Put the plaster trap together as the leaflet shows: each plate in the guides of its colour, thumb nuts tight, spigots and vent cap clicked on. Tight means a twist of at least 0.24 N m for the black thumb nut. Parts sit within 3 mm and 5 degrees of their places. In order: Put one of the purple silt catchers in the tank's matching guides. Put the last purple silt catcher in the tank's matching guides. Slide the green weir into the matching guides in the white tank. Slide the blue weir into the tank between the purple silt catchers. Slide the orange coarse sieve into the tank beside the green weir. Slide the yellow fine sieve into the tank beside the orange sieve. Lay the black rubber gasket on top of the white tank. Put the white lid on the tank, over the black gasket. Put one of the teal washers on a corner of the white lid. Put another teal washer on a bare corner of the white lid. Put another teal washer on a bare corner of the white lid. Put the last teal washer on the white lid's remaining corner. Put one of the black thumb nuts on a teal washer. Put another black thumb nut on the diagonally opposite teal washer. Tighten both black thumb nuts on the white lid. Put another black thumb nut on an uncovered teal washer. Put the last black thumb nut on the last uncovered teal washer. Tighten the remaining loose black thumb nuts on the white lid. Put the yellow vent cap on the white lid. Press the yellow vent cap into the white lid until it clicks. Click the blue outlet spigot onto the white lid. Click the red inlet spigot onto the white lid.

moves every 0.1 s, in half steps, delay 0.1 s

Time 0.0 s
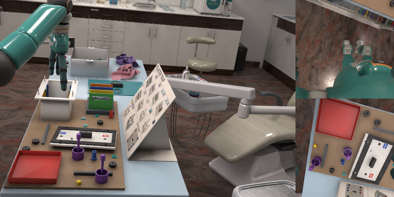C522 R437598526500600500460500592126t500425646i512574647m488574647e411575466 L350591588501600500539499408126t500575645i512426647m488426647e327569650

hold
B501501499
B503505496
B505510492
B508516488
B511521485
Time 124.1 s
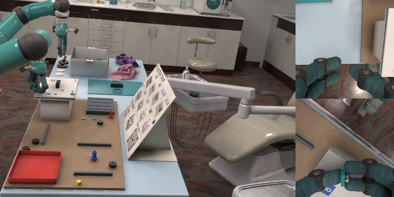C522 R398647611501600500429501570000t500489628i512507629m488506628e413578539 L405624688501600500503500400011t500515646i512487646m488487647e344590726

R500498500t500507497i500497499m500497499
R500488500
R500476500i500496498m500496498
R500468500i500495498m500495498
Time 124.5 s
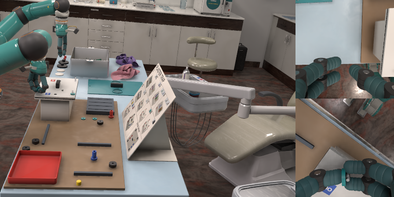C522 R398646611501600500429500570000t500491628i512507629m488506629e413578539 L405624688501600500503500400011t500515646i512487646m488487647e344590726

R500468500t500506497m500495497
R508468494498500500500
R521474485496500498500
R544494464494500494500
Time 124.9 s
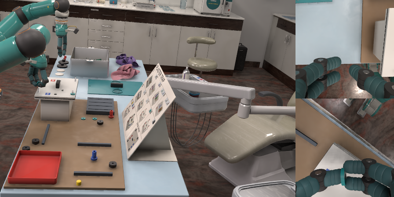C522 R398639610501600500429501570000t500491628i512506630m488506629e412575537 L405624688501600500503500400011t500515646i512487646m488487647e344590726

R569516446492500492500t500504499m500496499
R584528433490500491500i500496498m500498500
R588532431490500491500i500495498
R584544435490500491500m500498499
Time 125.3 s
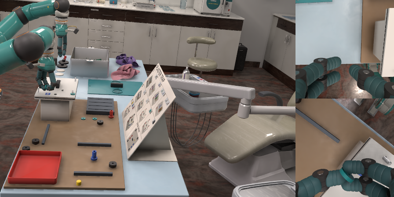C522 R412641600506600495429508570000t500494627i512506630m488503628e413577529 L405624688501600500503500400011t500515646i512487646m488487647e344590726

R575558440492498492500t500504498i500494497m500497499
R561580449494498492500
R544594462494500494500i500494496m500497499e513538483
R527592475i500493496
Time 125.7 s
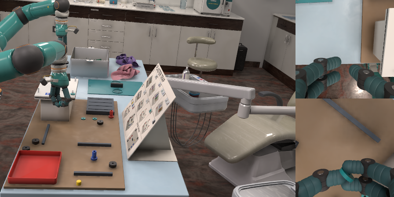C522 R428653587511599489429516569000t500494627i512505630m488502629e415585519 L405624688501600500503500400011t500515646i512487646m488487647e344590726

R515580487
R506558494
R502542496
R500534500
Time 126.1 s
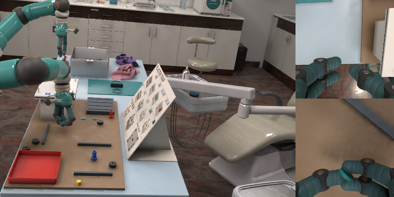C522 R432671583512598487429518569000t500494627i512505630m488502629e418593519 L405624688501600500503500400011t500515646i512487646m488487647e344590726

R500530500
R500516500
hold
R500500500
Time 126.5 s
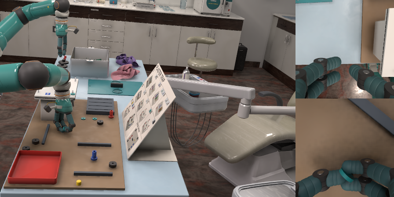C522 R433676583513598487429518569000t500494627i512505630m488502629e419596519 L405624688501600500503500400011t500515646i512487646m488487647e344590726

hold
Rt500503499i500495497
R500502500t500501500i500498499m500499500
Rt500499500i500501500m500501500
Rt500498500i500502500m500502500
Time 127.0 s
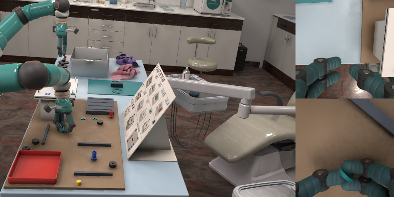C522 R433677583513598487429518569000t500493628i512505630m488502629e419596519 L405624688501600500503500400011t500515646i512487646m488487647e344590726

Rt500497500i500503500m500504500
Rt500496500i500503500m500504500
Rm500504500
Ri500503500m500503500
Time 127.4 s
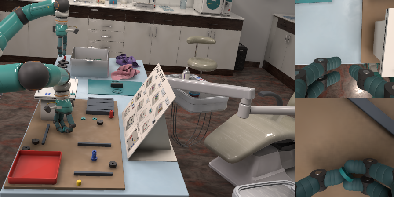C522 R433677583513598487429518569000t500490628i512508630m488505629e419596519 L405624688501600500503500400011t500515646i512487646m488487647e344590726

Rm500504501
Rt500499501m500504501
Rt500497501i500503500m500505501
Ri500503500m500504501
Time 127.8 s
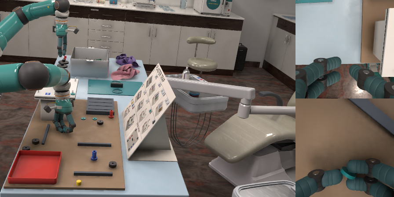C522 R433677583513598487429518569004t500488628i512511631m488509629e419596519 L405624688501600500503500400011t500515646i512487646m488487647e344590726

R500498500t500497501m500503501
hold
Rt500496500i500504500m500504500
Rt500496500m500504500
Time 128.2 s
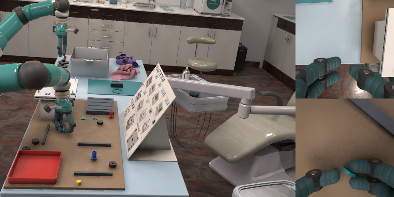C522 R433676583513598487429518569011t500485629i512514631m488513631e419596519 L405624688501600500503500400011t500515646i512487646m488487647e344590726

R500498500
R500496500t500495500i500506500m500506500
R500496500502500500500t500497500i500503500m500504500
R500490500506500506500t500496500i500504500m500505500
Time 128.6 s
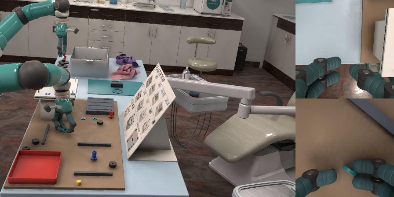C522 R433676583513598488429518569021t500480629i512519631m488519631e419596519 L405624688501600500503500400011t500515646i512487646m488487647e344590726

R500484500509500511500
R502476500515500515500i500502500
R502472500517500517500
R500480500511500513500
